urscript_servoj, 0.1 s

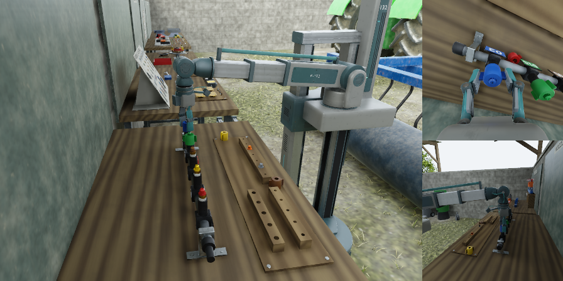R joints 82 97 128 128 0 -97 -14, 146 -704 137, 0 0 -100, 93 37 0, 49. Torso joints 651. Camera 1237 -783 568, -90 15 -41, 16 99 -1
servoj([1.4356, 1.6880, 0.128, 0.128, -0.0002, -1.6883, -0.2489])
rq_move(126)
set_torso([0.651])

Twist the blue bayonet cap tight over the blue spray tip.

servoj([1.4355, 1.6867, 0.127, 0.127, -0.0004, -1.6870, -0.0276])
rq_move(151)
